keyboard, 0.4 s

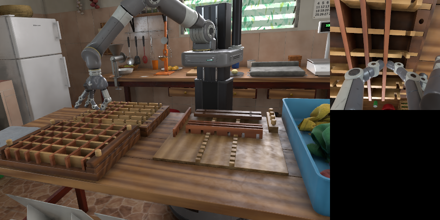R -362 348 1194, -1 100 0, -95 -1 32, 3, tips 0 -14 174, 30 124 157, 0 13 177, -30 109 170. Base. Camera 418, -2 30 95, 100 6 0

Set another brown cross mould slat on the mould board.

> z5 thumb 0 -23 10 index 0 0 1 middle 0 36 19 ring 0 -1 1
